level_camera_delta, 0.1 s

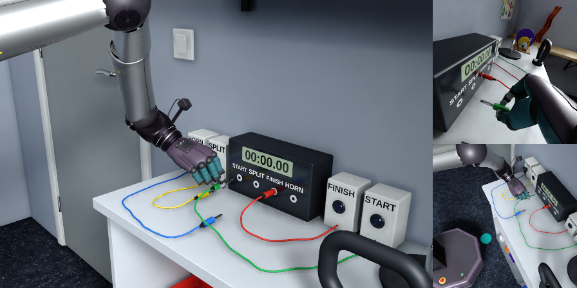R 4 407 926, 45 88 13, 65 -23 -72, 2, tips 16 34 124, 16 58 126, 7 45 64, -10 43 56, -22 42 51. Camera 469, 0 32 95, 100 0 0

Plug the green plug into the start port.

R503508517497500497498t502508498i501492498m500500499r500499500l500500500
